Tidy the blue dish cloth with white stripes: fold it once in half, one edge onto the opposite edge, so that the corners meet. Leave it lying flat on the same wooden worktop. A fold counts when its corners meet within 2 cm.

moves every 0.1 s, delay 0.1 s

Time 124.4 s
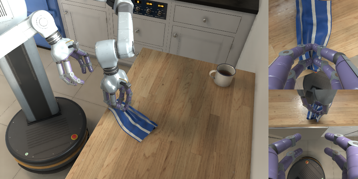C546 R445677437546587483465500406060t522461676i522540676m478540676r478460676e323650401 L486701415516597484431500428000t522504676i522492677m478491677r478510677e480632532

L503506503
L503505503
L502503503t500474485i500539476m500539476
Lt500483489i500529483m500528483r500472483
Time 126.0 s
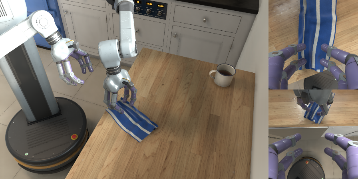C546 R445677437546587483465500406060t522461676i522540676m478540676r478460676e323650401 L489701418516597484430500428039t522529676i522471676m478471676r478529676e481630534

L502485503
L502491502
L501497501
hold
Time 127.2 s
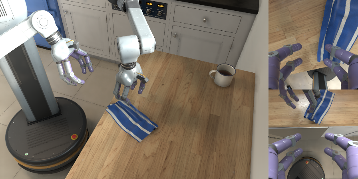C546 R445677437546587483465500406060t522461676i522540676m478540676r478460676e323650401 L497701432503600504437505422059t522539676i522461676m478461676r478539676e481628534

L500514502
L500511501
L501508501
L502504502
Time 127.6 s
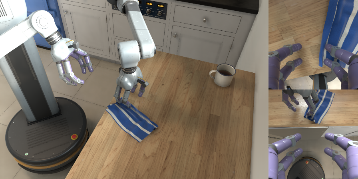C546 R445677437546587483465500406060t522461676i522540676m478540676r478460676e323650401 L497706433503600504437505422059t522539676i522461676m478461676r478539676e481630534

L503501504
L503500505
L503500505
L504500505
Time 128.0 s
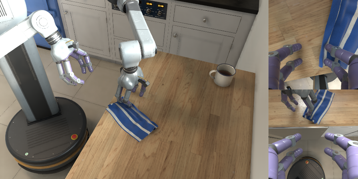C546 R445677437546587483465500406060t522461676i522540676m478540676r478460676e323650401 L498707434503600504437505423060t522540676i522461676m478461676r478539676e481629536

L504500505
L502500503
hold
L500500500r500501500
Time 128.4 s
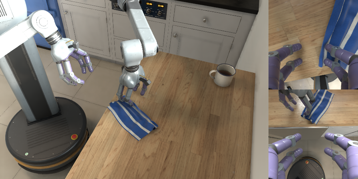C546 R445677437546587483465500406060t522461676i522540676m478540676r478460676e323650401 L500707436503600504437505423060t522540676i522461676m478461676r478540676e481627537

hold
L500499500
L500494500
L499488499t500496500i500504500m500504500r500496500
L496485496t500495500i500505500m500505500r500495500
L493486493500501500500t500495500i500509500m500505500r500491500
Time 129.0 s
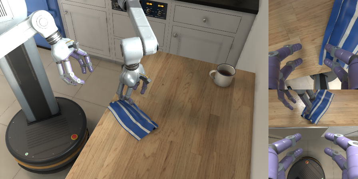C546 R445677437546587483465500406060t522461676i522540676m478540676r478460676e323650401 L499704435503600504437505422056t522538676i522462676m478462676r478539676e481627537

L490491491498507499500t500495500i500505500m500505500r500495500
L487497492496513498500t500495500i500505500m500505500r500495500
L486500493495515498500t500495500i500503500m500505500r500496500
L487500494494515498500t500494499i500509498m500508498r500491498
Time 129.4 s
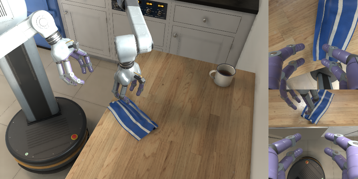C546 R445677437546587483465500406060t522461676i522540676m478540676r478460676e323650401 L495701432505600499427503431043t522531676i522469676m478468676r478532676e481626537

L487499493494515498500t500499500i500501500m500502500r500498500
L486500493494515498500
L487500493494515498500i500497501
L487500493494515498500
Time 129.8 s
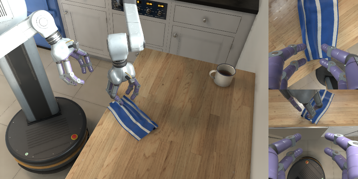C546 R445677437546587483465500406060t522461676i522540676m478540676r478460676e323650401 L489701428508599489414501450038t522529676i522472676m478472676r478528676e481623540

L487499493494515498500
L487500494494514499500
L493500497496509499500
L498500499
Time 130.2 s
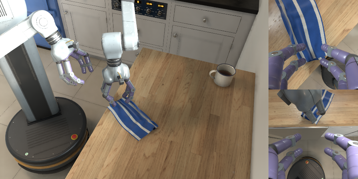C546 R445677437546587483465500406060t522461676i522540676m478540676r478460676e323650401 L484701425507598479405500469039t522529676i522471676m478471676r478529676e480619543

hold
hold
L498504498501496500500t500503500i500496500m500496500r500504500
L497508497501494499500
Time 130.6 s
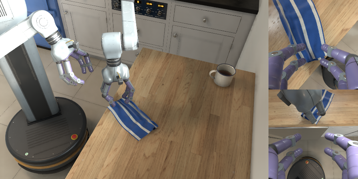C546 R445677437546587483465500406060t522461676i522540676m478540676r478460676e323650401 L484701425507597479405500469039t522529676i522471676m478471676r478529676e480619544

L498509497500496498500t500503500i500497500
L499508499500498497500
L499507500
L499507500
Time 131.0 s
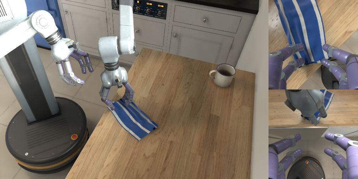C546 R445677437546587483465500406060t522461676i522540676m478540676r478460676e323650401 L483705424511597480407503464046t522533676i522468676m478467676r478532676e480622542

L500506500
L500505500t500502500i500498500m500498500r500502500
L501504501501499500500r500503501
L502503502501498500500t500504500i500496500m500496500r500506501
